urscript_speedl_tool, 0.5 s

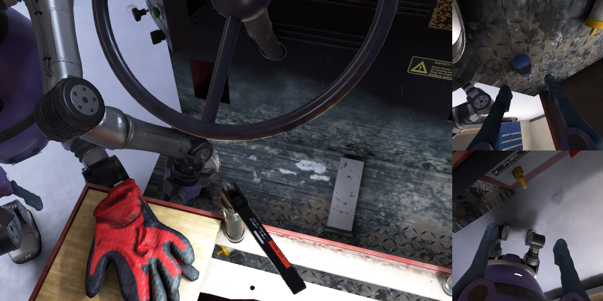R -458 858 429, 0 100 0, -88 0 -48, 100. L -194 1143 565, -33 87 -36, 66 -6 -75, 61. Camera 1217, -5 84 55, 100 5 0

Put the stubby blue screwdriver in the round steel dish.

speedl(in_tool([0.000, 0.000, 0.000, 0.00, 0.00, 0.00]), a=5) # right
rq_move(0) # right
speedl(in_tool([0.046, -0.005, 0.079, 0.11, 0.17, -0.03]), a=5) # left
rq_move(97) # left
